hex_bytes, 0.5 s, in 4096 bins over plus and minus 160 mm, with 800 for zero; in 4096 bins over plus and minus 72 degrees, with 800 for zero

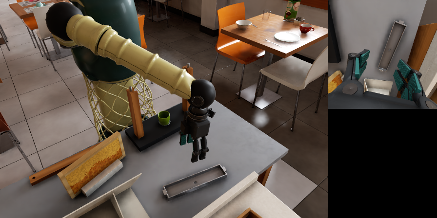R 67 644 555, -9 100 -4, 40 -1 -92, 75. Base. Camera 810, -3 64 77, 100 5 0

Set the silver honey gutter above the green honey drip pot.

852974BDE81887A81D4E2800800800
